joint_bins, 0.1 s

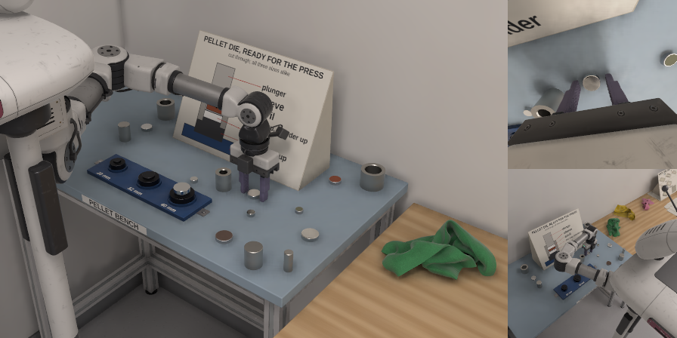R joints -33 94 96 110 89 83 103, 679 -174 14, 1 1 -100, 0 -100 -1, 47. Torso joints 631. Base. Camera -449 -1058 992, 66 52 -54, 62 -79 0

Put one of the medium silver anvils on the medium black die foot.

128 128 128 128 128 128 128 56 128 128 128 128
